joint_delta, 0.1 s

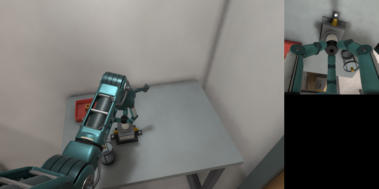R joints 43 26 75 6 -62 171, 463 -342 121, 0 0 -100, -83 57 0, 26, tips 0 -20 152, 19 11 153, -19 11 153. Torso joints 844. Base. Camera 13 -185 716, 63 -33 -71, -47 -88 -1

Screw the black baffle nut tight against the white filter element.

R501499501503501497514t500491500i507504500m492504500 B500500500
